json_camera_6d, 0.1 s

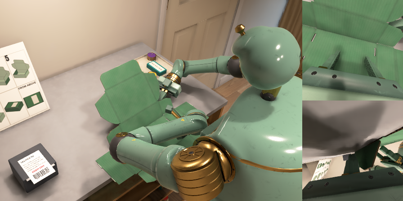R 25 13 1369, -56 78 -28, 81 44 -39, 0. L 51 126 1257, -52 23 82, 71 -43 56, 75. Base. Camera 954, 8 -74 -67
{"right": {"position": [0.025, 0.013, 1.369], "rotation": [0.183, 0.441, 0.879, 0.811, 0.437, -0.389], "gripper": 0.000}, "left": {"position": [0.051, 0.126, 1.257], "rotation": [-0.484, -0.873, -0.059, 0.706, -0.429, 0.563], "gripper": 0.075}, "base": [0.000, 0.000, 0.000]}

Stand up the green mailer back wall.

{"right": {"position": [0.046, 0.003, 1.387], "rotation": [0.233, 0.378, 0.896, 0.805, 0.442, -0.396], "gripper": 0.000}, "left": {"position": [0.037, 0.121, 1.243], "rotation": [-0.460, -0.884, 0.087, 0.788, -0.361, 0.499], "gripper": 0.062}, "base": [0.000, 0.000, 0.000]}
